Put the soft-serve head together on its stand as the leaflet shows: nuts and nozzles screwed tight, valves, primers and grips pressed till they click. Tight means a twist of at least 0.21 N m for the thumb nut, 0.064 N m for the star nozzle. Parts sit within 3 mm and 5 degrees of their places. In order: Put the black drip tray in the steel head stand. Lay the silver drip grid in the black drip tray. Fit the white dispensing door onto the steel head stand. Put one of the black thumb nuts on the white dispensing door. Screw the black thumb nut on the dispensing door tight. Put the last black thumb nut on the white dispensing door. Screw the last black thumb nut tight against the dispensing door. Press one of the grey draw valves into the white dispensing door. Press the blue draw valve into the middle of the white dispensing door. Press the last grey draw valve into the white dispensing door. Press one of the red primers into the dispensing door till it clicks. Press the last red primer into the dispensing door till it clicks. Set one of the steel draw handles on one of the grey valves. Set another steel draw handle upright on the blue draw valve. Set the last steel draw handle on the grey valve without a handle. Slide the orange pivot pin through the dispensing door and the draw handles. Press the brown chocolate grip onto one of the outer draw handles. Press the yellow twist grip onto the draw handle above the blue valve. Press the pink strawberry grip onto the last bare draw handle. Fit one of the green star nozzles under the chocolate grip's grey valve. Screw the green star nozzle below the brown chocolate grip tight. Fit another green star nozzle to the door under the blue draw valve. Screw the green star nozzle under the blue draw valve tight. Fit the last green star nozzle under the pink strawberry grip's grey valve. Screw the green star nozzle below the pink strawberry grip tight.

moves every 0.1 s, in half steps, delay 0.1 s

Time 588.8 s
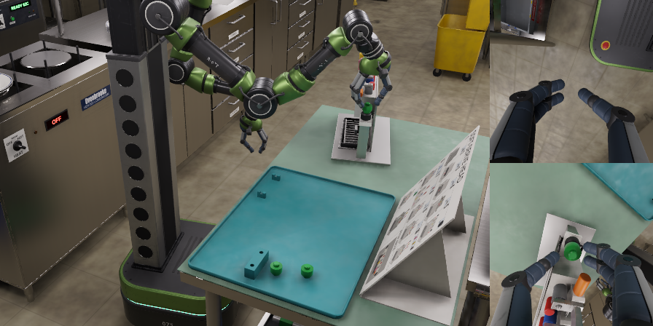C532 R590673616496600499402496480036t500473645i512526647m488526646e511674622 L509780731519598496404520520020t500519645i512482647m488482647e434699748

hold
hold
R496490499499496494500t500494500i500506500m500506500
R492482499498492487500
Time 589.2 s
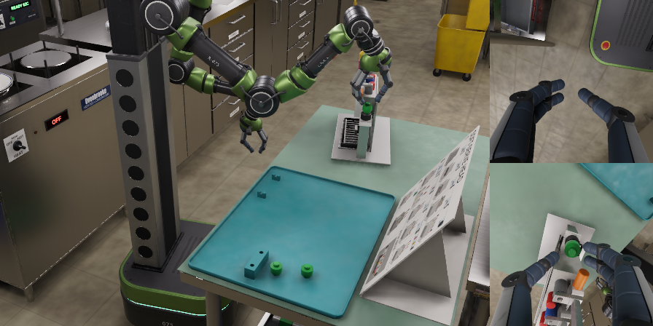C532 R590672616496600499402496480036t500473645i512526647m488526646e512673622 L509780731519598496404520520020t500519645i512482647m488482647e434699748

R489476496496484477500
R485478495493478468500
R479478492489470457500t500499500
R473480489489464449500
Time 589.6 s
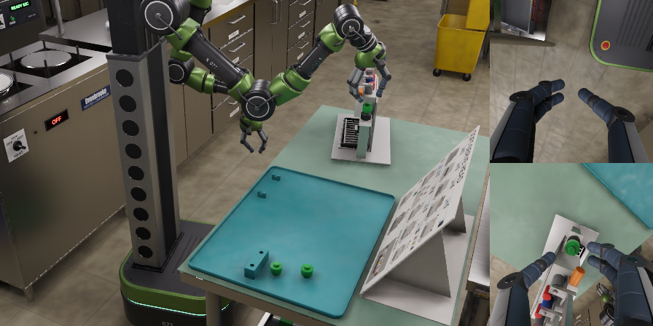C532 R589668615511599497405509470047t500467645i512532647m488532646e509676622 L509780731519598496404520520020t500519645i512482647m488482647e434699748

R470482485486458445500
R467486482484454442500
R465492480482454442500
R465496480482454442500
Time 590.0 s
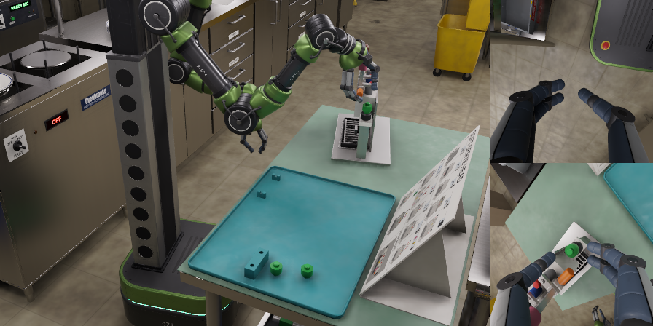C532 R585665612543590495423534446048t500467645i512532647m488532646e497687619 L509780731519598496404520520020t500519645i512482647m488482647e434699748

R465502478482456440500
R465508478484456440500
R468516476484456440500
R471524479484456440500
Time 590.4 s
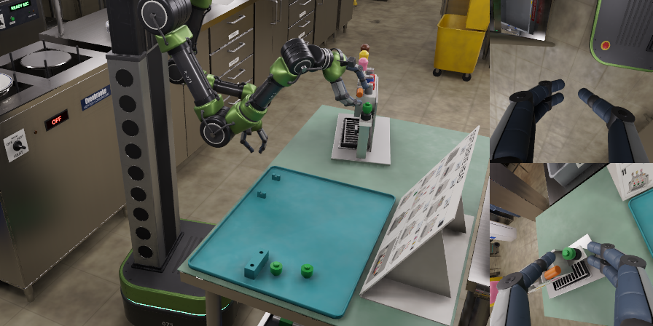C532 R580665609572569502455549425048t500467645i512532647m488532646e479697618 L509780731519598496404520520020t500519645i512482647m488482647e434699748

R477532482485458438500
R480538486485458436500
R483542491485458434500
R485544493487458435500
